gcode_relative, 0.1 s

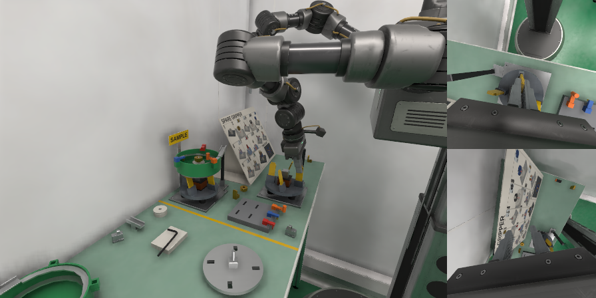R 599 -168 362, 0 0 -100, -87 -50 0, 36. L 320 59 119, -20 -26 -94, -3 96 -26, 5. Base. Camera 183 844 442, 47 -82 -32, -86 -50 1

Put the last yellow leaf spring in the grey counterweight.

T2 G91 G1 X0.0 Y0.0 Z0.0 A-0.1 B0.1 C-0.1 S0.0
